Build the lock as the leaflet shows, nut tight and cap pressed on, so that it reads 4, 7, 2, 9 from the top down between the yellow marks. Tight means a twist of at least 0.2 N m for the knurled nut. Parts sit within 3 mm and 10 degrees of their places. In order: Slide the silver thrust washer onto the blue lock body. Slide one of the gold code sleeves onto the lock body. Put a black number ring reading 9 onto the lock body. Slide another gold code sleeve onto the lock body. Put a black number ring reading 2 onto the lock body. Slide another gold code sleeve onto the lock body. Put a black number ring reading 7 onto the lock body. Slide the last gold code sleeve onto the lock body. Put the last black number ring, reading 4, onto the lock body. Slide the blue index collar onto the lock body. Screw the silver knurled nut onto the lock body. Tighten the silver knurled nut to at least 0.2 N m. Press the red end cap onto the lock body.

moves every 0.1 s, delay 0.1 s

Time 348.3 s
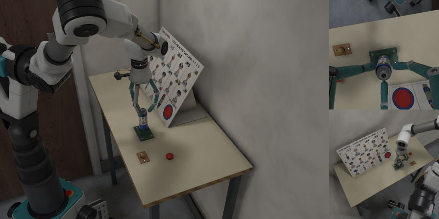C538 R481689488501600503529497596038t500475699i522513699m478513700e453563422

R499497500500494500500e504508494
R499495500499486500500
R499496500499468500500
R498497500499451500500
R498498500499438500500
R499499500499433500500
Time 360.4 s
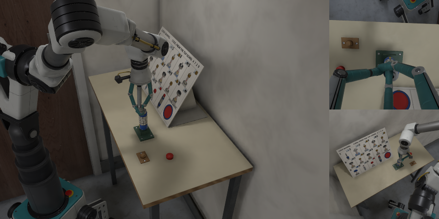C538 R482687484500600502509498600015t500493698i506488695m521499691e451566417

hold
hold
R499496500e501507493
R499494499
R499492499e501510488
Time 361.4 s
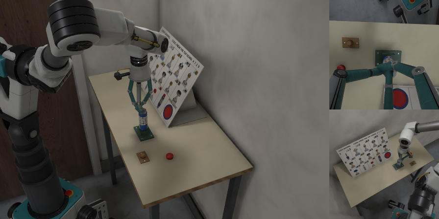C538 R482684485500600503509497600015t500493698i506488695m521499691e450568413

R499493503500500501500
R499493504
R499494503
R500495503
R499496502
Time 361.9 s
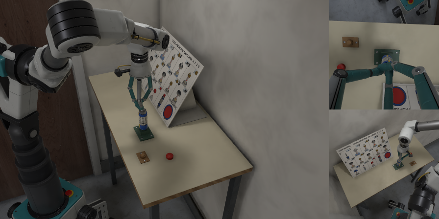C538 R482681486499600503509497600015t500493698i506488695m521499691e451568413

hold
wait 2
R499499500i467488483m513487488
Rt500517492i477494489m502493494
Rt500498498i500506499m480506504
Rt500483502i518516504m461516508
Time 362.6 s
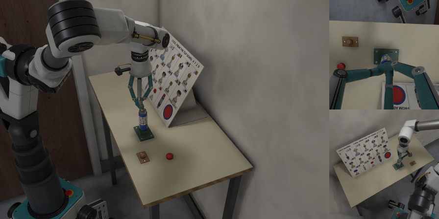C538 R482681486499600503509497600014t500493697i506488695m521500691e451568413

Rt500480502i521517504m462516508
Ri516515504m474508504
Ri503512501
hold
hold
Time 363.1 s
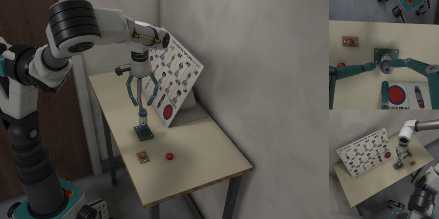C538 R482681486499600503509497600039t500474699i525508699m478514699e451568413

hold
R498499501500491500500
R498500501500480500500
R498501502500465500500
R497502503500452499500
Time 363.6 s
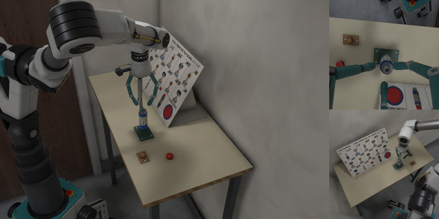C538 R482681486499600503500497600040t500473699i523513699m477513699e452569412

R497502503500442499500e520535483
R497503504500437499500
R498504503500434500500
R499505503499433500500
R498506502499432500500
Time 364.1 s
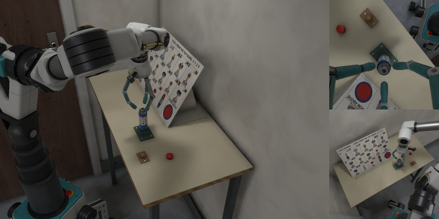C538 R483683490497600501421497561040t500473699i523513699m477513699e461585406

R498506502499432499500
R498506501500432499500
R498506500500433499500
R498506500500436500500
R498505500500439500500e507522495
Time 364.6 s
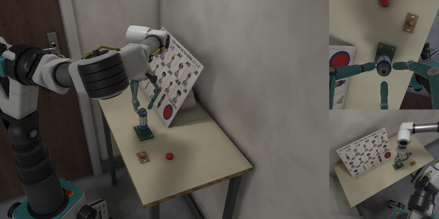C538 R482686492498600499403498476040t500473699i523513699m477513699e466595404

R499505500500445500500
R499504500500452499500
R499503500500461499500
R498502501500470499500
R498501501500481500500
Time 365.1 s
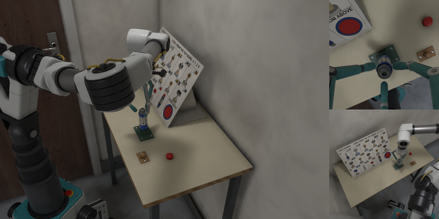C538 R480688493500600498449498414040t500473699i523513699m477513699e469602403

hold
hold
hold
hold
R499498499t500501500i498499500m502499500
R500498499t500503500i495497499m504497499
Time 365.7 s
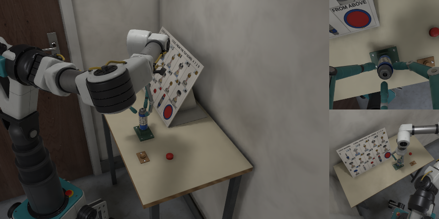C538 R479689493500600498464498407040t500474699i523513699m477513699e469603403

Rt500512497i484491495m516490495
R500499499t500500501i499500500m500499500
R499499499t500498501i504502502m496502502
Rt500496502i506504502m495504502
Ri503502501
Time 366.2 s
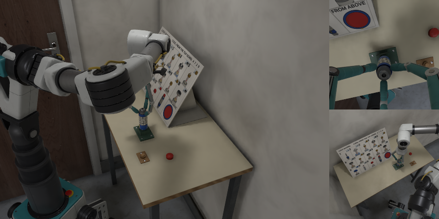C538 R480689492500600498463498407033t500476699i519511699m480511699e469603402

Ri501500500m500501500
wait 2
Rt500506500i495498500m504497500
hold
Rt500506500i495498500m504497500
Rt500506500i496497500m504498500
Rt500506500i496497500m505498500
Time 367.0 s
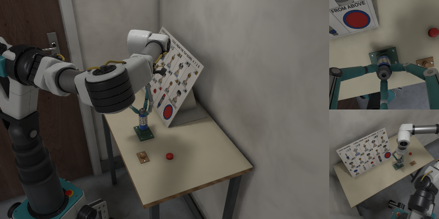C538 R480689492500600498463498407026t500481700i516510700m482510700e469603402

Rt500507500i495497500m505497500
Rt500503499i495497499m506497499
Rt500502499i494496499m502499499
Rm502500499
Rt500504499i498498499m504499499
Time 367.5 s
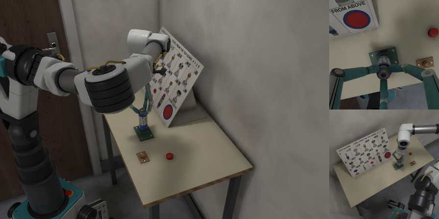C538 R480688492500600498463498407021t500484700i513509700m483509700e469603402

Rt500512496i489493495m514493495
Rt500517494i482489492m521488492
Rt500519493i478487491m523487491
hold
Rt500515495i483488493m518490494
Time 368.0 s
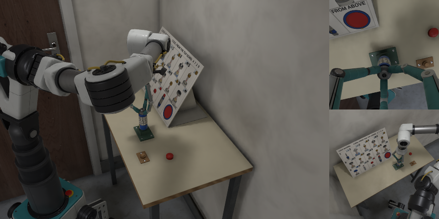C538 R480688492500600498463498407015t500487699i511509699m486507699e469603402

Rt500516494i480486491m521489492
Rt500514495i483488493m518490493
Rt500516495i481487492m520490492
Rt500517494i479486491m522488491
Rt500521492i475483488m526486488
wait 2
Rt500520492
hold
R499500500500502500500
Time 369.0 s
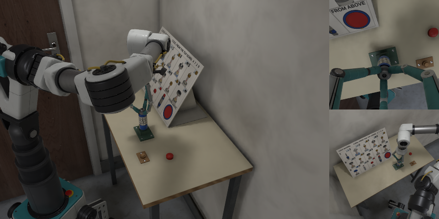C538 R480688492500600498463498407015t500488699i511509699m486507699e469603402

R499500500500506500500
R498500500500509500500
R498500500500511499500
R498500500500512499500
R499500500500513500500i474485488
